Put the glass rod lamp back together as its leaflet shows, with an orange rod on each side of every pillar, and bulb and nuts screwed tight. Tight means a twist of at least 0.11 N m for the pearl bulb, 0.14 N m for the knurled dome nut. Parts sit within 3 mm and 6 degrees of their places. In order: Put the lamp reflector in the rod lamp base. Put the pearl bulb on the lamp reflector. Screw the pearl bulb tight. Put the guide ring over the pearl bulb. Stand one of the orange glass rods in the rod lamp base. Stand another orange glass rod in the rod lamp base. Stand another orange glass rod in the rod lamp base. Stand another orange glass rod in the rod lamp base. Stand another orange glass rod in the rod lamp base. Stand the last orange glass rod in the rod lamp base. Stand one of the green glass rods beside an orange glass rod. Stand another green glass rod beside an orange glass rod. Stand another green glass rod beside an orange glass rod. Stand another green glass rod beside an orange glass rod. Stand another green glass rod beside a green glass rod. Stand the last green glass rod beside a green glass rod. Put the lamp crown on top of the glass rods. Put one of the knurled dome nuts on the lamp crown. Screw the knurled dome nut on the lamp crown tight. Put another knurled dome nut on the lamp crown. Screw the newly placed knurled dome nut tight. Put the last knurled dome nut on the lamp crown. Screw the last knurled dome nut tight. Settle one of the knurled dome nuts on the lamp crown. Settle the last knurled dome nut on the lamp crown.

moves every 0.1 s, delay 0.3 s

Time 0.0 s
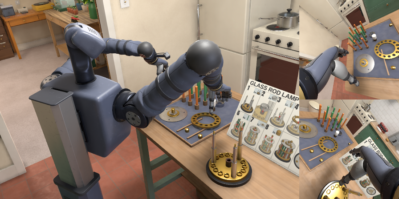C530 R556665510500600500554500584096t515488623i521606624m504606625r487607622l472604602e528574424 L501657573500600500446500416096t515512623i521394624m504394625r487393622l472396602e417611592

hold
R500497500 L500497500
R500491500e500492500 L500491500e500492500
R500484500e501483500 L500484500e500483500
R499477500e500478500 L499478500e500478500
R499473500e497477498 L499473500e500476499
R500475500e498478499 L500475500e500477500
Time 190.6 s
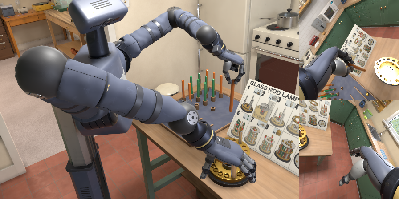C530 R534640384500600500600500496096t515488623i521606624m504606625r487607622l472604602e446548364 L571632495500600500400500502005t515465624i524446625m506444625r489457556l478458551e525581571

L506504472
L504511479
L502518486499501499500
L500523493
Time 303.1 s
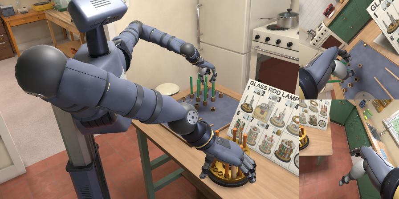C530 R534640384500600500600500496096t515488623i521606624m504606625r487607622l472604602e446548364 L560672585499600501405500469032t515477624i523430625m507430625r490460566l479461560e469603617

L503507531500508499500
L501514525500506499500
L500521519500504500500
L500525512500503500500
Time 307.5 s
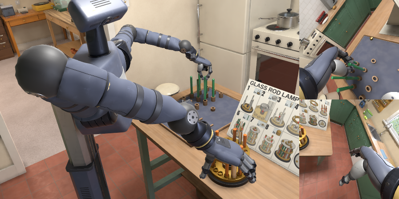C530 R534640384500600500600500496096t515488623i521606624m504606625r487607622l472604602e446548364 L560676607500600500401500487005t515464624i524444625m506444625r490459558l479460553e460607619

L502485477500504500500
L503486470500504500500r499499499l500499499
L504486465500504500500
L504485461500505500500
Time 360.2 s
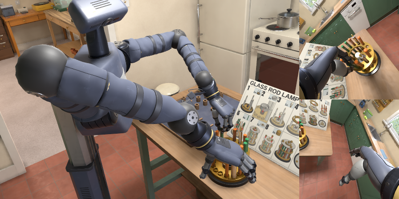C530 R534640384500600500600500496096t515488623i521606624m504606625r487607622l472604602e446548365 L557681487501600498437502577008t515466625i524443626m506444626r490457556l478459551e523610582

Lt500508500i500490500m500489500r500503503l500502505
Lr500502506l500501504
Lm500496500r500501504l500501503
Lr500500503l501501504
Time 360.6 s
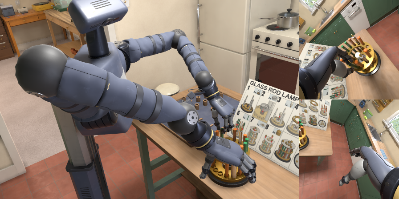C530 R534640384500600500600500496096t515488623i521606624m504606625r487607622l472604602e446548365 L557681487501600498437502577022t515472625i524435625m506435626r490459557l478460552e523610582

Lt500501500r500500502l501501504
Lr500500502l501500504
Lr500500502l500500502
Lr500500502
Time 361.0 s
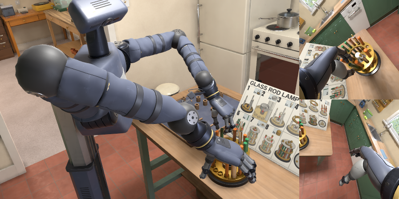C530 R534640384500600500600500496096t515488623i521606624m504606625r487607622l472604602e446548365 L557681487501600498437502577029t515475624i524431626m506431626r490460562l479461557e523610582

Lr500500502
Lr500500502
hold
L500497500t500501500i500499500m500499500
L500491500
L500485500
L500482500e500486501
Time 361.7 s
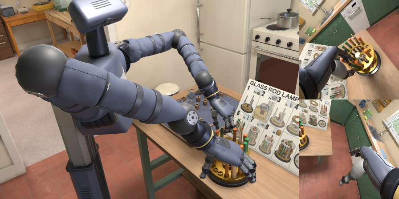C530 R534640384500600500600500496096t515488623i521606624m504606625r487607622l472604602e446548365 L557681487501600498437502577030t515476624i524431626m506431626r490460566l478461559e523609582

L500479500
L500477500
L501478505500499500500
L503480513500497500500
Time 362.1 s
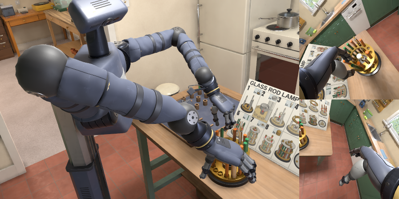C530 R534640384500600500600500496096t515488623i521606624m504606625r487607622l472604602e446548365 L557674487501600498437502577031t515476624i524430626m506430626r490460566l478461559e522604582

L505486521500495500500
L505494527500493500500
L505501533500492500500
L506503539500491500500
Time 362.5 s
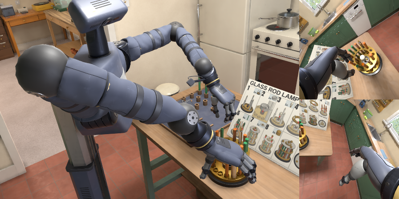C530 R534640384500600500600500496096t515488623i521606624m504606625r487607622l472604602e446548365 L557666489501600498435502576031t515476624i524430626m506430626r490460566l478461559e520600585

L506504543501490501500
L507504544501489501500e475500524
L507503544500489500500
L507502543500489500500
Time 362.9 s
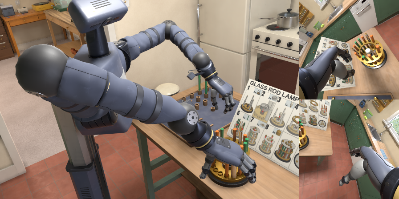C530 R534640384500600500600500496096t515488623i521606624m504606625r487607622l472604602e446548364 L560665506502600498425503566031t515476624i524430626m506430626r490460566l478461559e509601597

L506503544501489500500
L507503545501488500500
L507504545500488500500
L507504545500489500500
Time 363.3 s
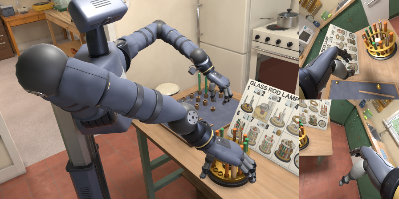C530 R534640384500600500600500496096t515488623i521606624m504606625r487607622l472604602e446548364 L562666523501600498416502555031t515476624i524430626m506430626r490460566l478461559e500602605

L507504545500489500500
L507504546501489500500
L506504546501489500500
L505503546500489500500
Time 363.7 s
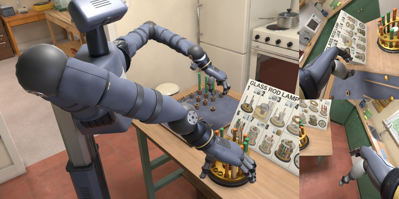C530 R534640384500600500600500496096t515488623i521606624m504606625r487607622l472604602e446548364 L565668545502600499407502537031t515476624i524430626m506430626r490460566l478461559e486604613

L506502546500489501500
L508502546500489501500
L509502546501489500500
L509503547501489500500
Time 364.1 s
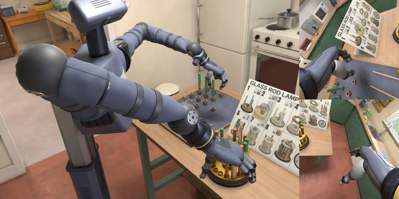C530 R534640384500600500600500496096t515488623i521606624m504606625r487607622l472604602e446548364 L567670565501600499402502521031t515476624i524430626m506430626r490460566l478461559e477605616

L509503547500489500500
L508503547500489500500
L507503545501489500500
L507502541501490500500
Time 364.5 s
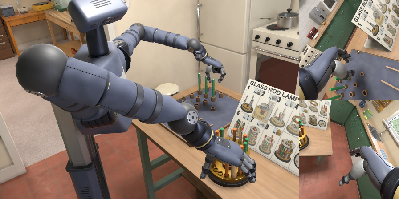C530 R534640384500600500600500496096t515488623i521606624m504606625r487607622l472604602e446548364 L570671583501600500400501507031t515476624i524430626m506430626r490460566l478461559e473606617

L507502536500491500500
L506504531500492500500
L505510526501493500500e505498499
Re499502500 L504519520501494500500
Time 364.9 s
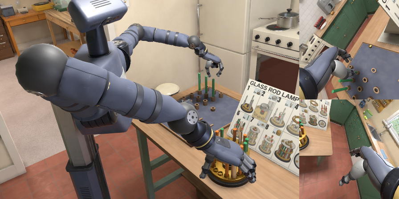C530 R534640384500600500600500496096t515488623i521606624m504606625r487607622l472604602e446548364 L573672605500600500401500489031t515476624i524430626m506430626r490460566l478461559e472606617

L503524513e508501498
L500527506500499500500
L500523502500499499500
L499519501
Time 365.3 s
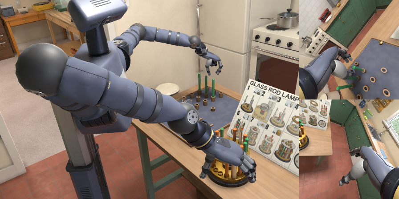C530 R534641384500600500600500496096t515488623i521606624m504606625r487607622l472604602e446548364 L575678616500600500402500479031t515476624i524430626m506430626r490460566l478461559e475607616

L500509500
hold
L499501499
hold
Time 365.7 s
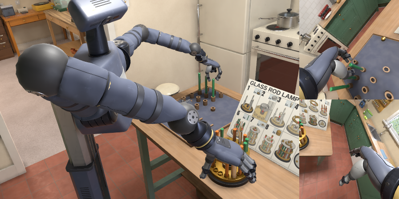C530 R534640384500600500600500496096t515488623i521606624m504606625r487607622l472604602e446547364 L575687617500600500402500478031t515476624i524430626m506430626r490460566l478461559e477608615

L500500500
hold
hold
hold
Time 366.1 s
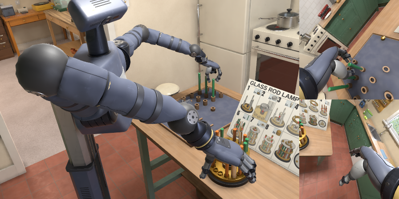C530 R534640384500600500600500496096t515488623i521606624m504606625r487607622l472604602e446547364 L575688617501600500402501478031t515476624i524430626m506430626r490460566l478461559e477608615

hold
hold
hold
L501500500
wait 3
Lt500495500i500506500m500506500
hold
Lt500495500i500506500
Lt500495500i500506500m500506500
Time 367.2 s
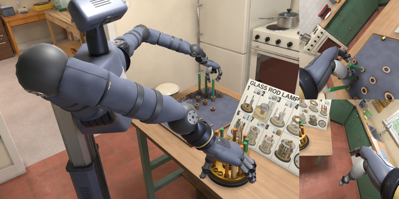C530 R534640384500600500600500496096t515488623i521606624m504606625r487607622l472604602e446547364 L575688617501600500402501478031t515476624i524430626m506430626r490460566l478461559e477608615

Lt500496500i500506500m500506500
Lt500496500i500506500m500506500
Lt500496500i500506500m500506500
Lt500495500i500506500m500506500
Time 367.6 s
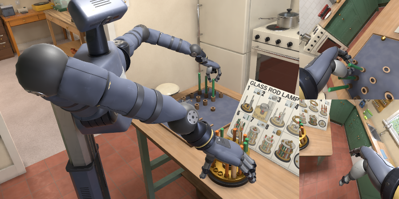C530 R534640384500600500600500496096t515488623i521606624m504606625r487607622l472604602e446547364 L575688617501600500402501478015t515469624i524439626m506439626r490460566l478461559e477608615

Lt500495500i500506500m500506500
Lt500498499i499502499m500502499
Lt501493497i499503498m500503497r500500499
Lt501487495i498504497m500505496r500500497l501500497
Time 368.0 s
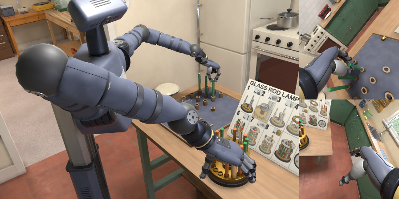C530 R534640384500600500600500496096t515488623i521606624m504606625r487607622l472604602e446547364 L575688617501600500402501478007t515467625i525445626m506444626r490460566l478461559e477608615

Lt501485496i498506498m500506497
Lt501487496r500500497
Lr500500497l501499497
Li499507497m499507497
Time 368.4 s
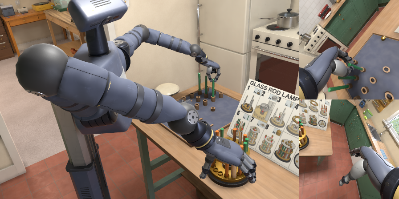C530 R534640384500600500600500496096t515488623i521606624m504606625r487607622l472604602e446547364 L575688617501600500402501478005t515465624i524445625m507445625r490460563l479461557e477608615

Lr500500497
Lr500500497l500500498
hold
L500496500
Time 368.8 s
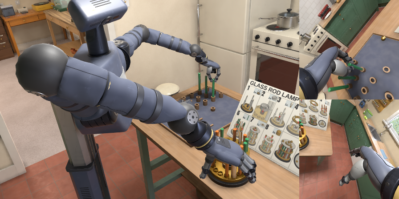C530 R534640384500600500600500496096t515488623i521606624m504606625r487607622l472604602e446547364 L575688617501600500402501478005t515465624i524445625m506445625r490460560l479460554e477608615

L500490499i498506498r500499498l500499498
L500484499
L500481499
L499479500
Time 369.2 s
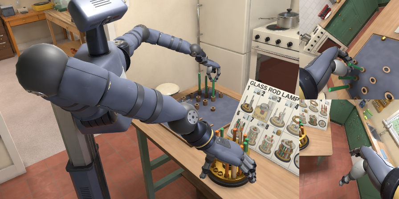C530 R534640384500600500600500496096t515488623i521606624m504606625r487607622l472604602e446547364 L575686616501600500402501478005t515465624i524445625m506445625r490460558l479460553e477607616

L499479501r499499499l500499499
L498478499
L498478493500501500500
L497480486t500488496r500498499
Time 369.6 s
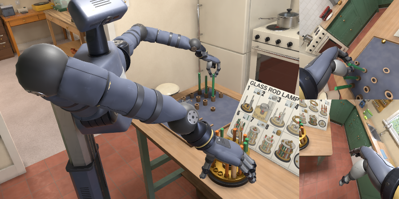C530 R534640384500600500600500496096t515488623i521606624m504606625r487607622l472604602e446547364 L575678617501600500402501478005t515465624i524445626m506445625r490459557l479459551e475606616

L496485479500502500500
L494487473500503500500
L493486467500503500500
L491486463500503500500
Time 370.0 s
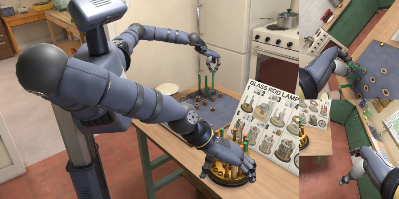C530 R534640384500600500600500496096t515488623i521606624m504606625r487607622l472604602e446547364 L574669611501600500402501480005t515465624i524445626m506445625r490457556l478458550e471605617

L489486460500503500500
L488485458499504500500
L489485456499504500500
L490484456500504500500
